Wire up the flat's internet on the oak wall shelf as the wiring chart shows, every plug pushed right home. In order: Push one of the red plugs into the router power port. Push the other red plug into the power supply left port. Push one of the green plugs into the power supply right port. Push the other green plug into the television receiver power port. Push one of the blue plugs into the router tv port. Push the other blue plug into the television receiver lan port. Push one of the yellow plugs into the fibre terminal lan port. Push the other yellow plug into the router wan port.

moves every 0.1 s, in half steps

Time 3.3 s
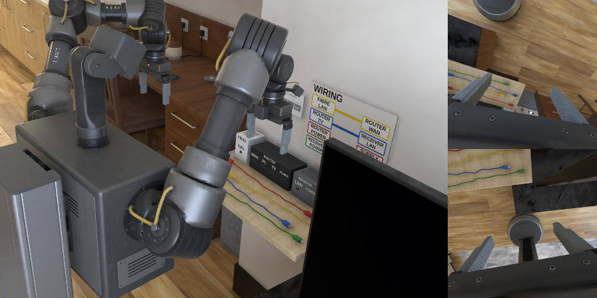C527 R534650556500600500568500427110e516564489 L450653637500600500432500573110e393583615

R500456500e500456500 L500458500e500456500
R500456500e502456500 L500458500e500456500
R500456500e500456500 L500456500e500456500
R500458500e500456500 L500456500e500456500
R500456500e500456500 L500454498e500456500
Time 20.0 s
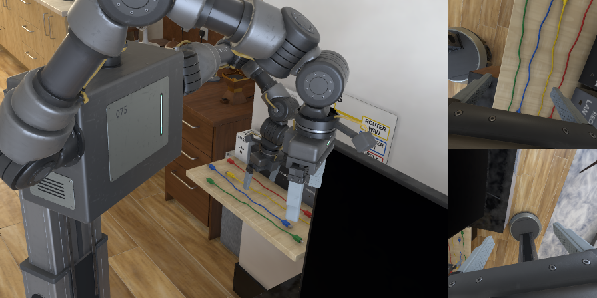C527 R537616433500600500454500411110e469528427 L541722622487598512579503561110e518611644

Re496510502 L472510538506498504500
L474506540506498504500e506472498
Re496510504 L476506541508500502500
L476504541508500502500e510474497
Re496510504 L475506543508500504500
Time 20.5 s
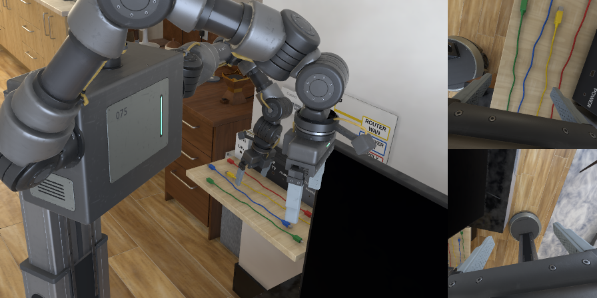C527 R537616433500600500455500411110e469529427 L534723633483597518579502562110e516609645

L480500541508500504500e512474495
Re498510502 L480502539508502504500
L482498537508502502500e512476493
Re496512502 L484502535506502502500
L486494533506502502500e510480495
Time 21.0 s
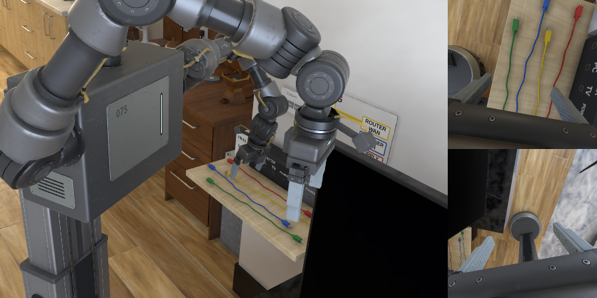C527 R537616433500600500454500411110e469528427 L530723641481595524579501561110e518604645

Re496512504 L486498529506504502500
L488494527506504502500e512484493
Re496512504 L491500521506502502500
L491494523506502502500e512488493
Re496512502 L493500516504502502500
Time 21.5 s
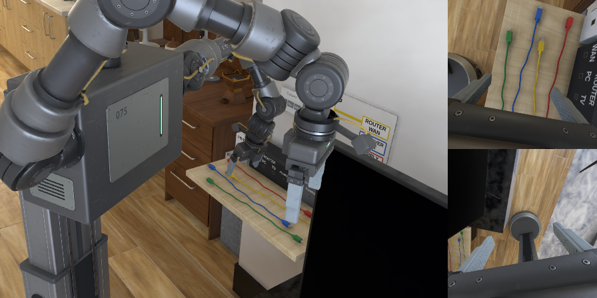C527 R537617433500600500455500411110e469529427 L527723648479594528581500559110e519602644

L495494518504502502500e510488495
Re496512504 L495500510502502502500
L497494512
L498502504
hold
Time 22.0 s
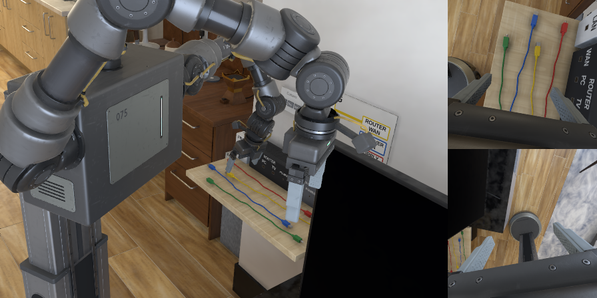C527 R537616433500600500454500411110e468529427 L526722651479593530581500558110e520601643

hold
hold
L495502514502500502497
L490506529504500502490
L483512549506502502500
L480514565506502502493
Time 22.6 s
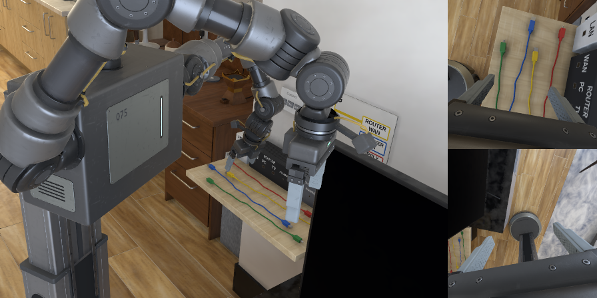C527 R537616433500600500454500411110e468529427 L524723656477592533582500558100e520602643

L478516571506500504500
L478516573506500504493
L478516571506500504500
L478516573506500502493
L478516571506500502500
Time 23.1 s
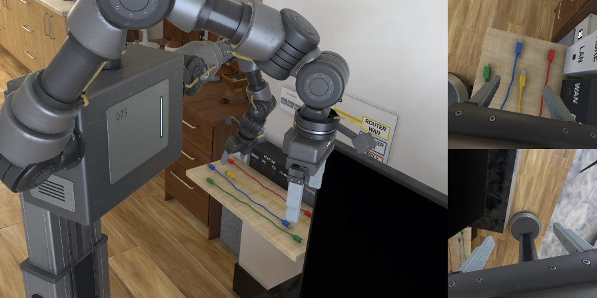C527 R537616433500600500454500411110e468529427 L519728674474589537582500558079e520606643

L480514569508502504495
L482514563
L483512555506500502500
L485508543
L490506529504500502500
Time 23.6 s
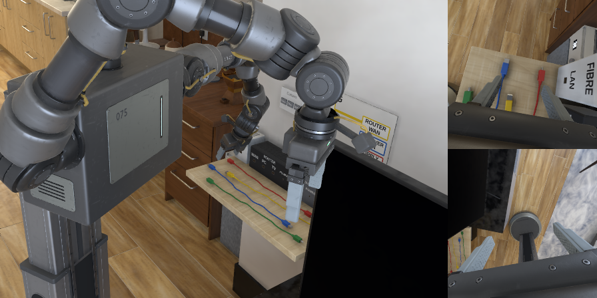C527 R537616433500600500454500411110e468529427 L514731689472587541582500557074e519612643

L495502518
L500502504502500500503
L500500500
hold
L500498500500500500495
